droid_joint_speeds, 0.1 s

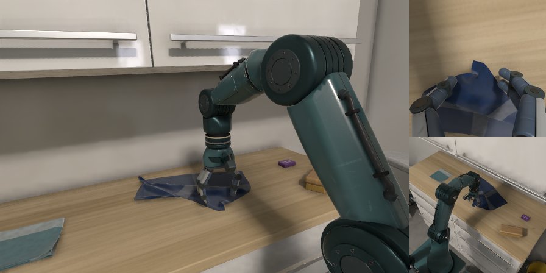R joints -45 39 21 91 1 67 -79, 501 140 38, 1 1 -100, 9 100 1, 58, tips 0 -37 122, 10 36 123, -10 35 123. Torso joints 601. Camera 34 369 317, 89 -38 -24, -40 -91 -5

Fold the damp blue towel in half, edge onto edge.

[0.00, -0.04, -0.03, 0.06, -0.03, -0.01, -0.22, 0.45, 0.000, 0.000, 0.000, 0.000, 0.000, 0.000, 0.000, 0.000, 0.000, 0.000]
